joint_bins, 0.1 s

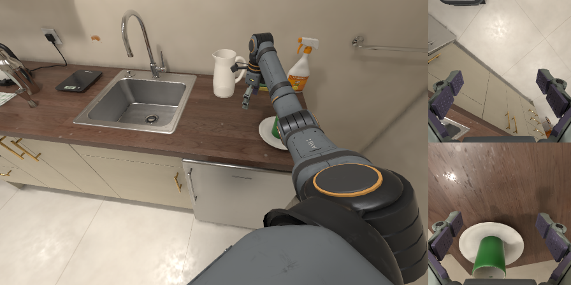R joints 46 43 60 31 -112 133, 531 -549 107, 0 0 -100, 43 -90 0, 106. L joints -1 136 118 132 -70 21, 402 337 257, 0 0 -100, 0 100 0, 106. Torso joints 754. Camera 116 -47 574, 52 -39 -76, -60 -80 0

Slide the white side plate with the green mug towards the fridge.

129 128 127 127 128 127 255 128 128 128 128 128 128 255 128
